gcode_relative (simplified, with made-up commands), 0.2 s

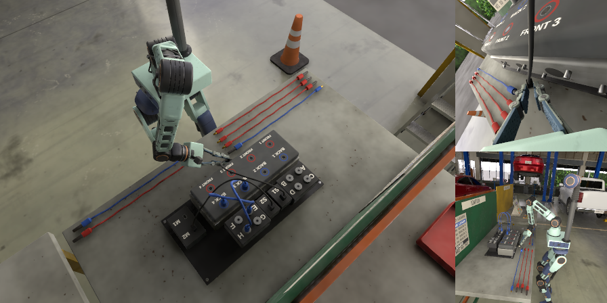R 398 -13 40, 38 72 -58, 62 -66 -42, 14. Base. Camera 881 -370 1161, -39 31 -87, 63 78 -1

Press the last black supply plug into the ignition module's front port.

G91 G1 X-10.5 Y-10.8 Z14.3 A-1.8 B1.4 C-1.5 S6.9
